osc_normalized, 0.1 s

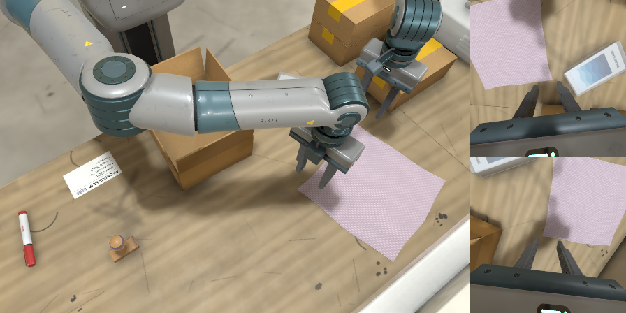R 692 75 99, 0 0 -100, 97 24 0, 49. L 632 309 100, 0 0 -100, -97 -23 0, 49. Camera 885 -258 809, -40 27 -88, 57 82 -1

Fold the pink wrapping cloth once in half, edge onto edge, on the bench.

[0.003, 0.003, -0.076, 0.000, 0.000, 0.000, 0.23, 0.002, 0.002, -0.071, 0.000, 0.000, 0.000, 0.23]
